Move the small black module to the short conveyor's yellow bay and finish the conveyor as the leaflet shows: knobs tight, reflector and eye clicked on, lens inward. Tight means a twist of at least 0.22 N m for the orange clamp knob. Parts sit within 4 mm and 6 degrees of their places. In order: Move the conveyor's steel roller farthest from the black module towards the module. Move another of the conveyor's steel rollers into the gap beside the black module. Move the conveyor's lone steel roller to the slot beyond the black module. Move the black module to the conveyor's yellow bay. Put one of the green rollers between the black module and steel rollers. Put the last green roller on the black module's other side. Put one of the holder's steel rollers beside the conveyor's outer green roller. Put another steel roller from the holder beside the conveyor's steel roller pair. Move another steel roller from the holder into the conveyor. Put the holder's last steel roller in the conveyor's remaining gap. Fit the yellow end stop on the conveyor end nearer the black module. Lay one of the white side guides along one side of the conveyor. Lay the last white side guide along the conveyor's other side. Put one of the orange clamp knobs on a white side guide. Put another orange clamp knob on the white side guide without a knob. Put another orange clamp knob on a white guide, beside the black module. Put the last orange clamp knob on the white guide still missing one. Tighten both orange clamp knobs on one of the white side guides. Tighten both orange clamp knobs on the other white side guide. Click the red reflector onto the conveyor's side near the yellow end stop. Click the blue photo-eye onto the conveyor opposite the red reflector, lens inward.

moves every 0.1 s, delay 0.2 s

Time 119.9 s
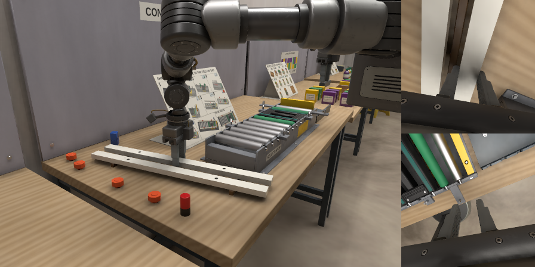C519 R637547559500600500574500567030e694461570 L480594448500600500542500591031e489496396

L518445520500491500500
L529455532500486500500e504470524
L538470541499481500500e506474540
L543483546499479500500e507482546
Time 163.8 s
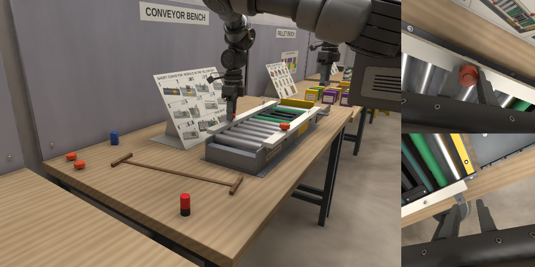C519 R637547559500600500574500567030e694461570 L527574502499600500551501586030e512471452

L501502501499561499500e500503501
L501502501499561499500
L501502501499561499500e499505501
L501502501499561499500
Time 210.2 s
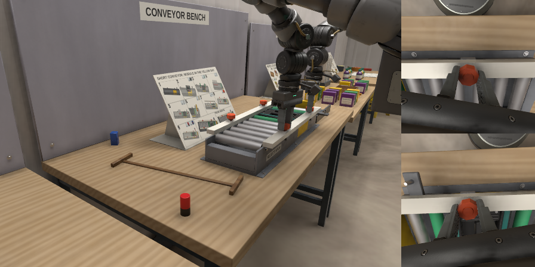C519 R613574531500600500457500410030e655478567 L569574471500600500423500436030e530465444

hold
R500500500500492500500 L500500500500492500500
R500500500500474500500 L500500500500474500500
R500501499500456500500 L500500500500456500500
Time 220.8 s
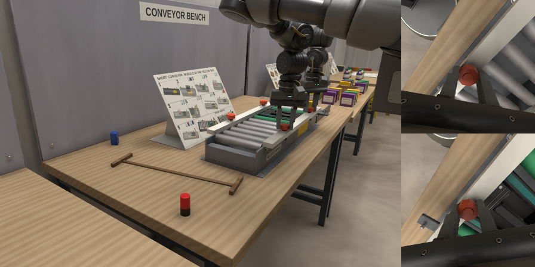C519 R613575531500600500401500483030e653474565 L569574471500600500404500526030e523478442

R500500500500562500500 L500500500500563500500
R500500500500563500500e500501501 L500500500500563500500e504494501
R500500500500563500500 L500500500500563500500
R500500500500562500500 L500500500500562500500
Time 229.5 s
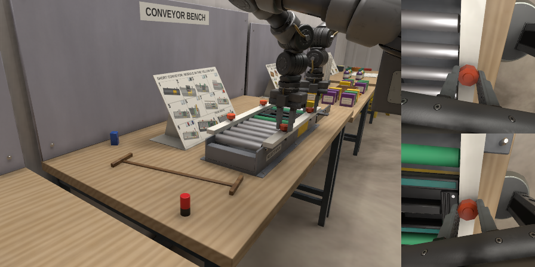C519 R613575531500600500594500467030e655478567 L569575471500600500570500429030e527470443

R500500500500559500500 L501500501500524500500
R500500500500559500500e500501500 L501500501500519500500
R500500500500556500500 L501500501500514500500
R500500500500547500500 L501500501500511500500
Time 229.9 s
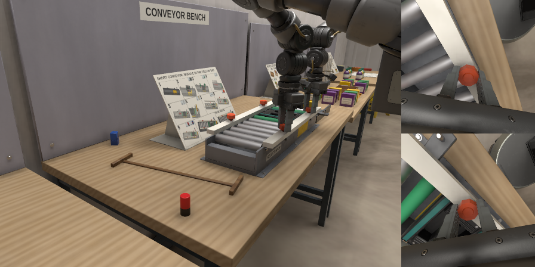C519 R613575531500600500530500405030e655479567 L568575471500600500522500402030e528468443

R500500500500536500500 L501500501500508500500
R500500500500521500500 L501500501500505500500
hold
hold
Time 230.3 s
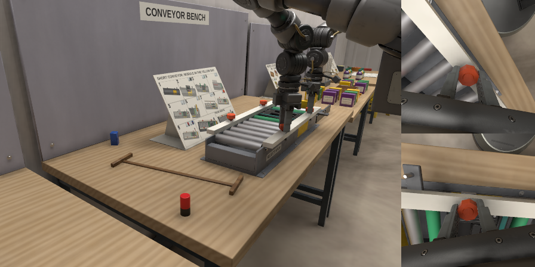C519 R613575531500600500464500407030e655480567 L568575471500600500507500400031e528468443

hold
hold
R500500500500500500511
hold
hold
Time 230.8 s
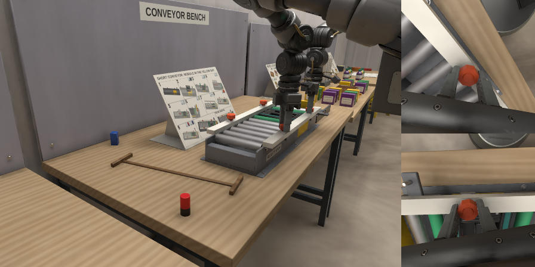C519 R613575531500600500457500410030e655480567 L568575471500600500506500400031e528468443

hold
R500500500500497500500
R500500500500481500500
R501500500500463500500e499496499
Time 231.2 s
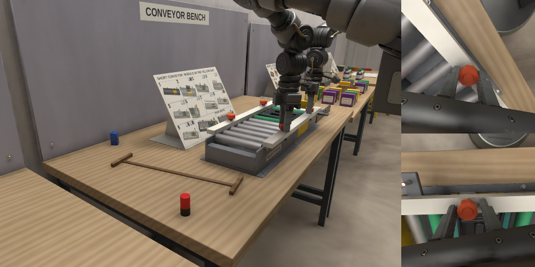C519 R613575531500600500457500410041e655480567 L568575471500600500506500400031e528468444

R501500500500450500500
R500500500500445500500
R500500500500441500500e499499499
R500500501500440500500
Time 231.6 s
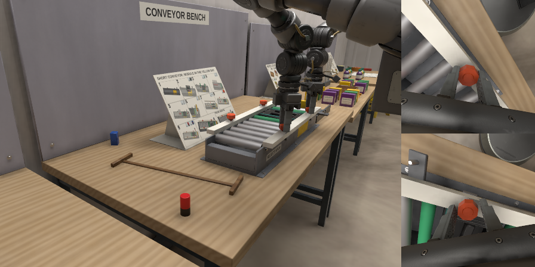C519 R613575531500600500500500400041e655479567 L568575471500600500506500400031e528468444

R500500500500441500500e499497499
R500500500500441500500
R500500500500441500500
R501500501500440500500e500497499
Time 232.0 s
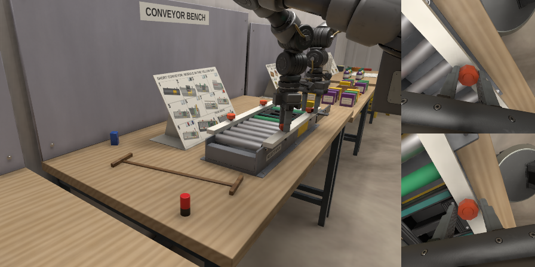C519 R613575531500600500574500433041e654479567 L568575471500600500506500400031e529468444

R501500501500441500500
R501500500500442500500
R500500500500441500500e499497499
R500500500500440500500
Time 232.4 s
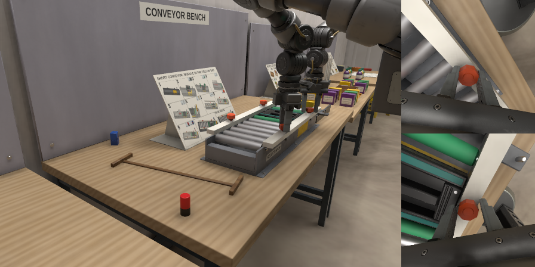C519 R613575531500600500599500511041e654478566 L568575471500600500506500400031e529468444

R500500500500441500500
R501500500500441500500e499497499
R500500501500441500500
R500500501500443500500
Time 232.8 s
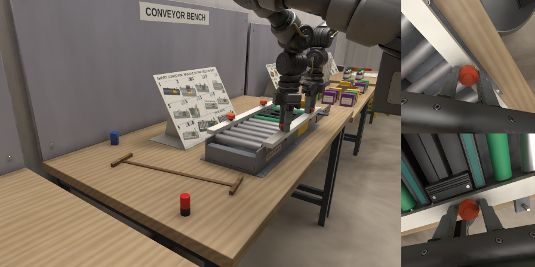C519 R613575531500600500559500581041e654477566 L568575471500600500506500400031e529468444

R500500500499451500500
R501500500499463500460
R501500500500479500500
hold
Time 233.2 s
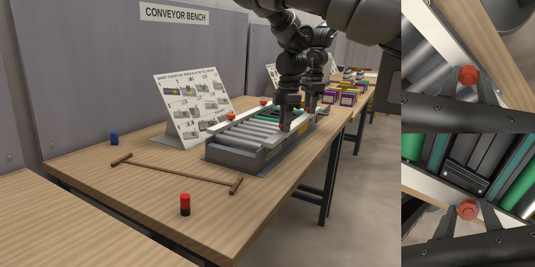C519 R613575531500600500484500599041e654476566 L568575471500600500505500400031e529468444

R500500500
hold
hold
hold
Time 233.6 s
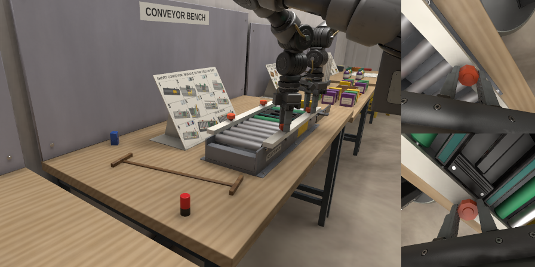C519 R613575531500600500466500594030e654476566 L568575471500600500505500400031e529468444

hold
R500500500500519500500e499498499
R500500500500539500500
R500500500500553500500
R500500500500558500500e501501501
R500500500500560500500
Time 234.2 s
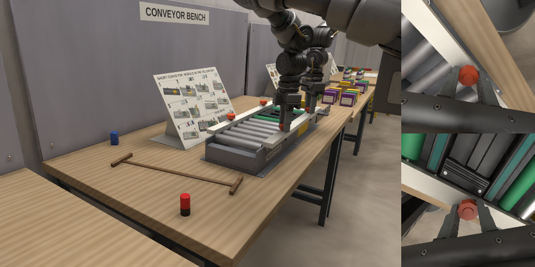C519 R613575531500600500501500600030e654476566 L568575471500600500505500400031e529468444

R500500500500561500500
R500500500500561500500e500501500
R500500500500561500500
R500500500500561500500
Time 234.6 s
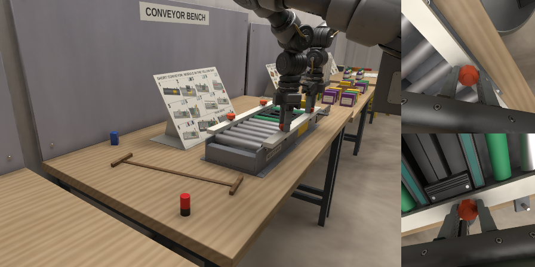C519 R613575531500600500575500566030e654477566 L568575471500600500505500400031e529468444

R500500500500561500500e500500500
R500500500500561500500
R500500500500561500500
R500500500500561500500
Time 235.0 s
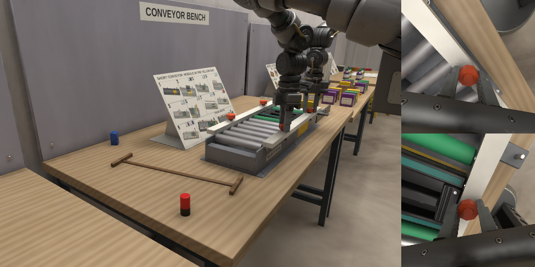C519 R613575531500600500599500485030e654478566 L568575471500600500505500400031e529468444

R500500500500559500500e499501500
R500500500500550500500
R500500500500539500500
R500500500500531500500
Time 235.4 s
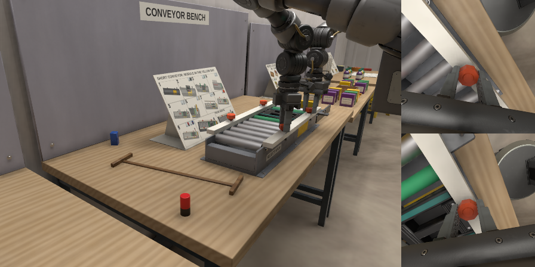C519 R613575531500600500555500417030e655479567 L568575471500600500505500400031e529468444

R500500500500526500500
R500500500500519500500
R500500500500514500500
R500500500500511500500
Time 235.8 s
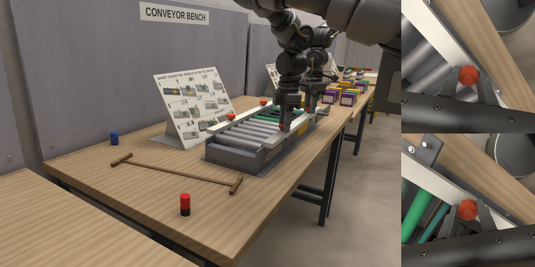C519 R613575531500600500518500402030e655480567 L568575471500600500505500400031e529468444

R500500500500508500500
R500500500500505500500
hold
hold
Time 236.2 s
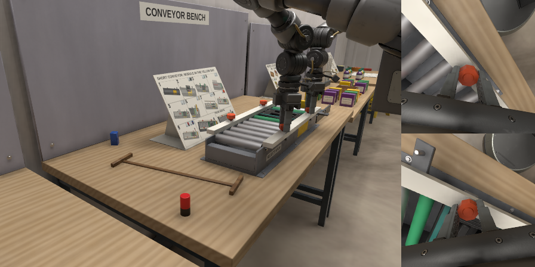C519 R613575531500600500506500400030e655480567 L568575471500600500505500400031e529468444

R500500500500502500516 L501499501500501500516
hold
hold
hold
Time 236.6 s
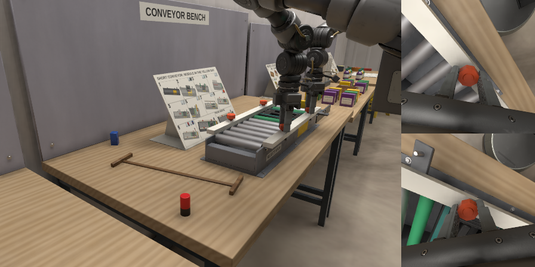C519 R613575531500600500505500400030e655480567 L569575471500600500505500400040e529468444

hold
hold
hold
hold
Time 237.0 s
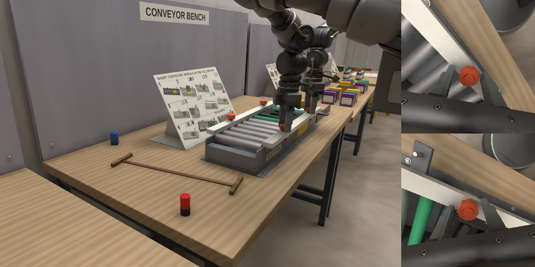C519 R613575531500600500504500400046e655480567 L569575471500600500505500400047e529468444

R500491500 L501492500
R500482500500499500500e503484497 L500483500500499500500
R499476500500497500500e505479497 L499476500500497500500
R497475501500492500500e504481496 L498475500500492500500
R492480505500478500500e503485497 L494481504500479500500
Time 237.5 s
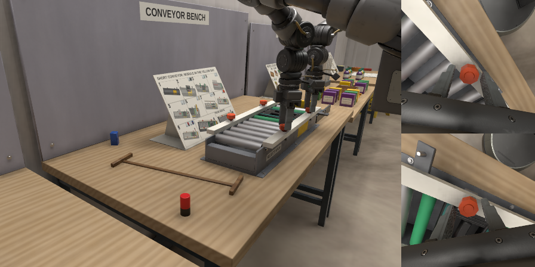C519 R613572532500600500504500400046e656477567 L569572472500600500505500400047e529465443

R487488509500464500500e499491497 L490489507500466500500
R484495512500454500500e496495497 L487495510500456500500
R482499513500450500500e493497497 L486498510500450500500
R482500513500448500500e491497496 L485499510500448500500
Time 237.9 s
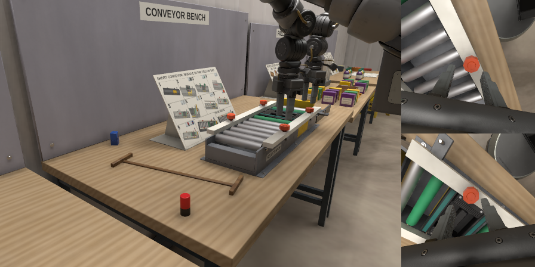C519 R611564533500600500532500405046e657471565 L567564473500600500532500405047e529460439

R482499513500448500500 L485500510500448500500
R482499513501448500500 L486500510500448500500
R481499513501448501500 L486500510500448501500e496506498
R481500513500447500500 L485500510500448501500e497505499
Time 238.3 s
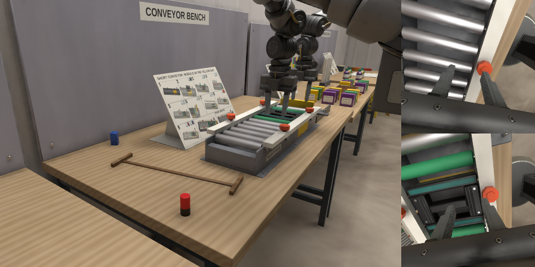C519 R603564539500600499587499450046e653470564 L561563477500600499586499450047e526462438

R482500513500448500500 L485500510500448501500e496507499
R482500513500448501500 L486500510500448500500e495509499
R482500513500448501500 L486501510501448500500e496509499
R482499513501448500500 L485500511501449501500
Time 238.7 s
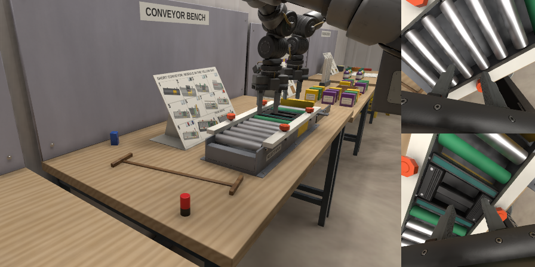C519 R596563544500600499598500521046e648468562 L555563482500600499598500521047e524465437

R482499513501448500500e485491489 L486500510500449501500
R482499513500448501500e487496492 L486500510500449500500
R482499513500448501500e488501494 L486500510500448500500
R482500513500448500500e487506495 L485500510500448500500
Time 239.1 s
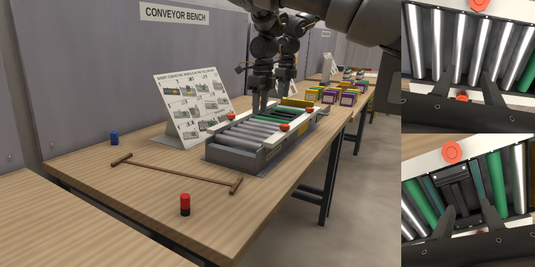C519 R588563550501600500558500582046e643466558 L549563486500600500558500582047e523469437

R482500513500448500500e486506494 L485500510500448501500e501502503
R482500513500447500500e487508495 L485500510500448501500e503500504
R482500513500448500500e486506493 L486499511500448500500e502504504
R483500513500450501500e486507493 L486500510500448500500e502502504
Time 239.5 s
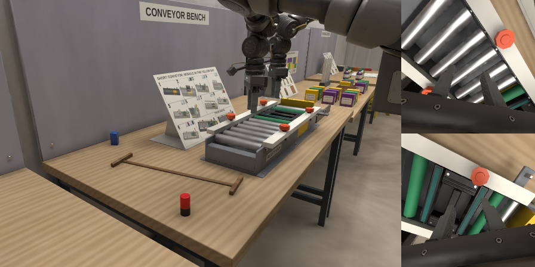C519 R581563555500600500488501599046e637467556 L543563490500600500488500599047e522472437

R483501511500453501500e486507493 L486500510500448500500e503501504
R488504509501464500500e489510496 L486500510500449500500e503503504
R492506506501475500500 L486500510500449500500e503502505
R496506504500487500500 L486500510500448501500e503504505
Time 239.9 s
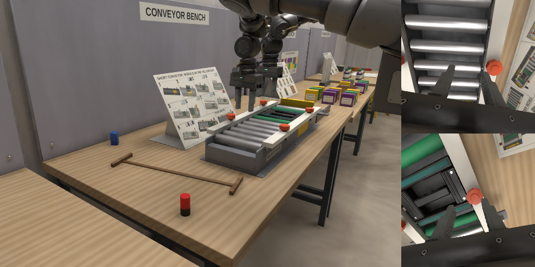C519 R574563561500600499426500568046e631470553 L537563495500600500424500565047e523473439

R499506501500494500500 L486500510500448501500e504503506
L487501510500451500500e504504506
L487501509500455500500e503505506
L490504507500465500500
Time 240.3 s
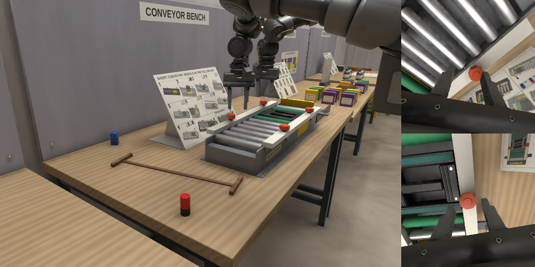C519 R572566563500600500412501548046e629473552 L531564499500600500400500497047e524474441

L493506505500476501500
L497507502500487500500
L499505501
L500503500501499500500
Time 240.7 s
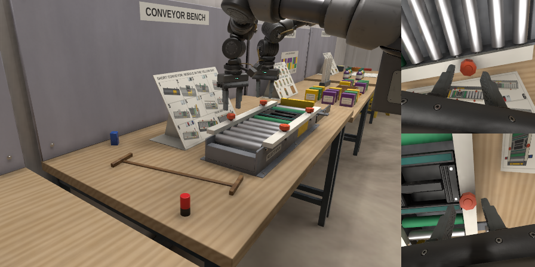C519 R572566562500600500412500548046e629473552 L527565502500600499413500451047e525477444

hold
hold
hold
R500506500 L500506500
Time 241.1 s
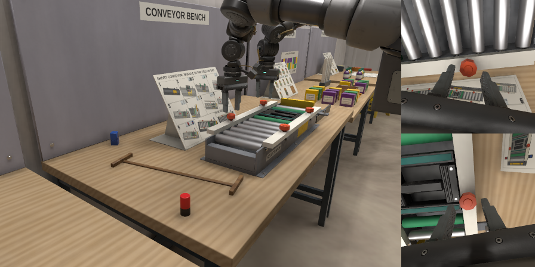C519 R572566562500600500412500548046e629473552 L527566502500600500417501445047e525479444

R500512500 L500512499
R500517499 L500516499
R500516500 L500515500
R500512500 L500512500
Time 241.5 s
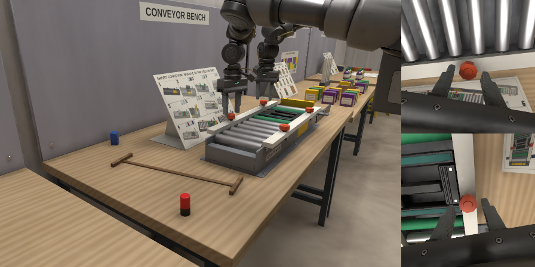C519 R572569562500600500412500548046e628474552 L527570502500600500417501445047e524480444

R500506500 L500506500
L501502500500499501500
hold
L501500499500500500500
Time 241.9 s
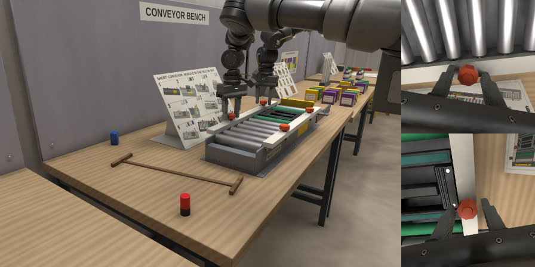C519 R572574562500600500412500548046e628478552 L527574502500600500417500445047e524484444

R500500500500500500460 L500500499500500500460
R500500500500500500460 L499500500500500500460
R500500500500500500460 L500500500500500500460
R500500500500500500460 L500499500500500500461
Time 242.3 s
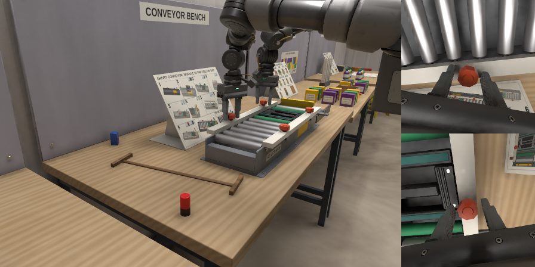C519 R572574562500600500412500548046e628478553 L527574502500600500417500444047e524484444

R500500500
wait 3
R500500500500519500500 L500500500500520500500
R500501500500538500500 L500500500500540500500e504489502
R500501500500551500500 L500500500500553500500
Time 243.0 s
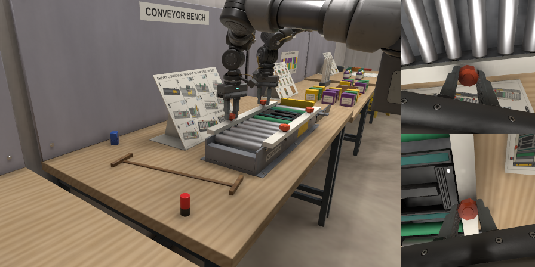C519 R572574562500600500412500548030e628478553 L527574502500600500417500444030e524484444

R500501500500556500500 L500500499500558500500
R500501500500559500500 L500500499500561500500e507485504
R500501500500560500500 L500500499500562500500
R500501500500560500500e501506502 L500500499500562500500e505492503
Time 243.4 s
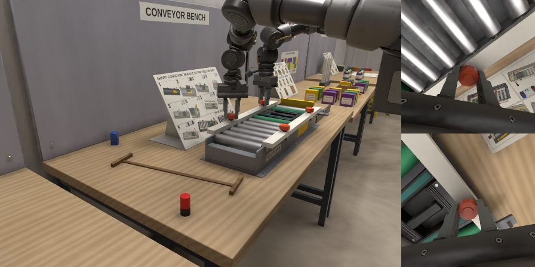C519 R572574562500600500458500591030e628482554 L527574502500600500400500507030e526479445

R500501500500560500500e500500500 L500500499500561500500e502499502
R500501500500560500500 L500500499500562500500e500501500
R500501500500559500500e500501500 L500500500500561500500e501499501
R500501500500559500500e499498499 L500500500500562500500e500500500
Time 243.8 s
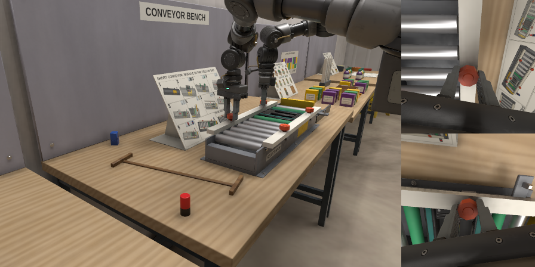C519 R572574562500600500541500591030e629485555 L527574502500600500442500582030e528476446

R500501500500559500500e499499499 L500500500500561500500e500500500
R500501500500559500500e499500500 L500500500500561500500e500501500
R500501500500560500500 L500500500500562500500e500498499
R500501500500559500500e499501500 L500500500500562500500e500501500
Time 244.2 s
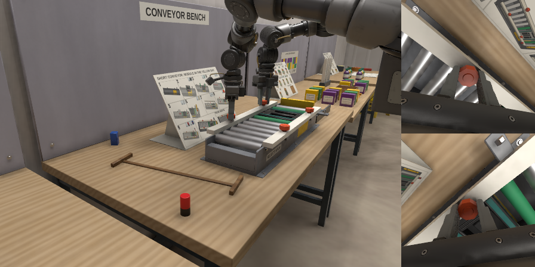C519 R572574562500600500595500531030e629485555 L527574502500600500525500597030e528476446

R500501500500559500500e499498499 L500500500500561500500e499501499
R500501500500559500500e499500499 L500500500500561500500e500499500
R500501500500560500500e499501500 L500500500500562500500e500499499
R500501500500559500500e499502500 L500500500500562500500e499501499
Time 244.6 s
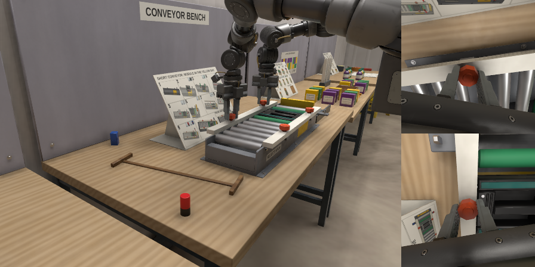C519 R572574562500600500591500459030e629485555 L527574502500600500585500553030e528476446

R500501500500560500500e499501500 L500500500500562500500e499501499
R500501500500560500500e499499499 L500500500500562500500e500499500
R500501500500560500500e499501500 L500500500500562500500e501499500
R500501500500560500500e500501500 L500500500500562500500e500500500
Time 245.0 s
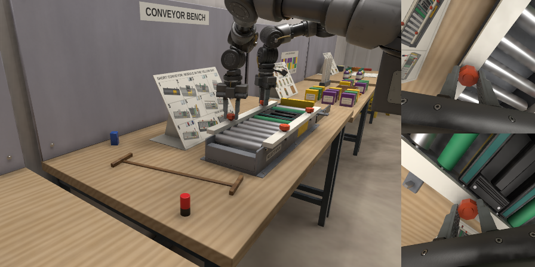C519 R572574562500600500520500402030e629485555 L527574502500600500591500459030e528476446

R500501500499558500500 L500500500500559500500
R500501500500549500500e500507501 L500500500500550500500
R500501500500538500500 L500500500500539500500
R500501500500520500500 L500500500500522500500
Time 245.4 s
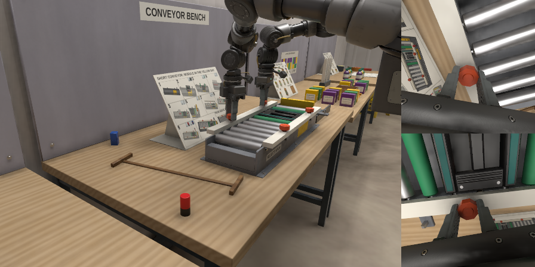C519 R572574562500600500441500419030e629486555 L527574502500600500528500404030e528475446

R500501500500508500500
hold
hold
R500501500500499500511 L500500500500500500511
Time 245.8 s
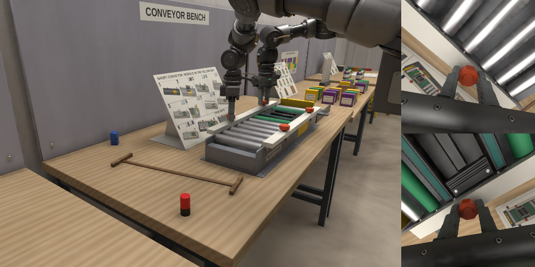C519 R572574562500600500417500445030e629488556 L527574502500600500492500400030e530473447

hold
hold
hold
R500500500500497500500 L500499499500497500500
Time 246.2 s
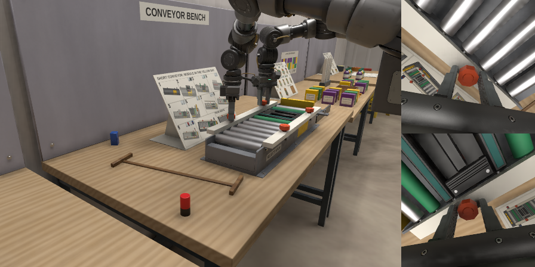C519 R572574562500600500417500445041e629488556 L527574502500600500492500400041e530473447

R500500500500480500500 L500499499500480500500
R500499500500461500500e499490498 L501500500500461500500
R500499500500447500500 L500500500500447500500
R500499499500441500500 L500500500500441500500
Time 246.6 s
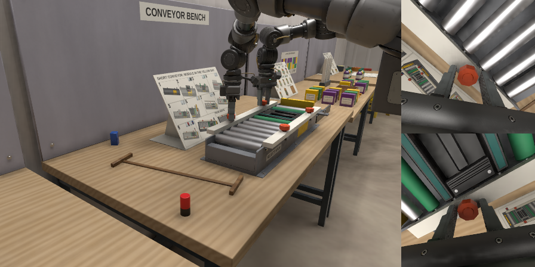C519 R572574562500600500423500437041e629487555 L527574502500600500502500400041e529473447

R500500499500438500500e498487496 L500500500500438500500
R500499500500438500500 L500500500500438500500
R500500500500437500500 L500500500500437500500
R500500500500437500500 L500501499500437500500
